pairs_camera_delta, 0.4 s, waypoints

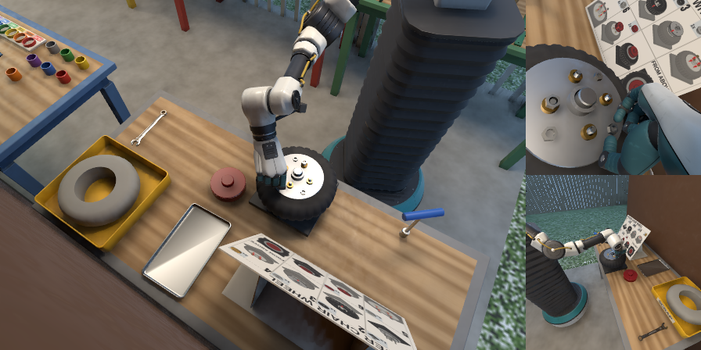R 35 10 898, 1 51 86, 26 83 -50, 11, tips 18 29 106, 18 66 107, 6 43 74, -10 40 66, -22 39 59. Base. Camera 887, -1 -51 -86

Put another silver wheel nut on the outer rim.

position x=+0 y=+0 z=+1 rotation rx=+0.1 ry=+0.0 rz=+0.0 grip=-9 thumb thumb_x=+0 thumb_y=+5 thumb_z=+0 index index_x=+1 index_y=-8 index_z=+0 middle middle_x=+0 middle_y=+0 middle_z=-1 ring ring_x=+0 ring_y=+0 ring_z=+0 little little_x=+1 little_y=+0 little_z=+0 | base forward=+0 left=+0 turn_left=+0.0
